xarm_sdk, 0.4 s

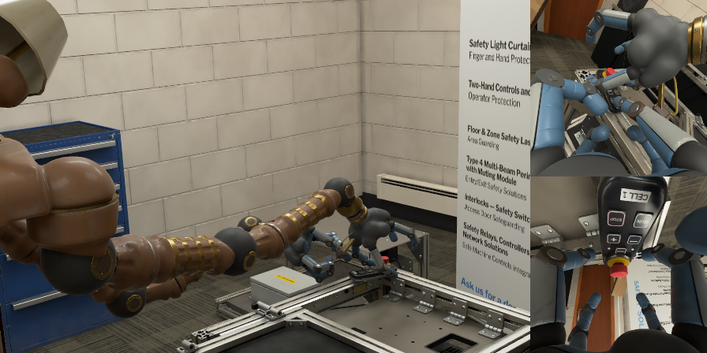R 1088 -66 835, 64 -9 -76, 66 57 49, 114, tips 0 -67 179, 67 0 179, 0 67 179, -67 0 179. L 971 5 840, 56 -79 -25, -1 -31 95, 14, tips 0 0 178, 35 0 132, 0 -34 132, -34 0 132. Camera -402 -1391 1553, 60 76 -23, 78 -63 -5
right.set_servo_cartesian([1088.2, -65.6, 835.3, 147.2, 25.4, 115.7])
right.set_gripper_position(496)
right.move_thumb(0.0, -67.1, 179.3)
right.move_index(66.6, -0.1, 178.8)
right.move_middle(0.0, 66.6, 178.8)
right.move_ring(-66.6, -0.1, 178.8)
left.set_servo_cartesian([970.8, 5.2, 839.5, 104.6, -10.6, 32.5])
left.set_gripper_position(62)
left.move_thumb(0.0, -0.1, 178.5)
left.move_index(34.5, -0.3, 132.1)
left.move_middle(0.1, -34.1, 132.2)
left.move_ring(-34.0, -0.1, 132.0)

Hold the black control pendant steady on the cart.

right.set_servo_cartesian([1088.0, -66.4, 831.0, 147.2, 25.3, 115.7])
right.set_gripper_position(424)
right.move_thumb(0.0, -56.1, 179.3)
right.move_index(55.6, -0.1, 178.8)
right.move_middle(0.0, 55.6, 178.8)
right.move_ring(-55.6, -0.1, 178.8)
left.set_servo_cartesian([971.8, 1.6, 837.1, 104.6, -10.6, 32.5])
left.set_gripper_position(64)
left.move_thumb(0.0, -0.5, 178.3)
left.move_index(34.5, -0.3, 132.3)
left.move_middle(0.0, -34.2, 132.6)
left.move_ring(-34.4, 0.5, 132.2)
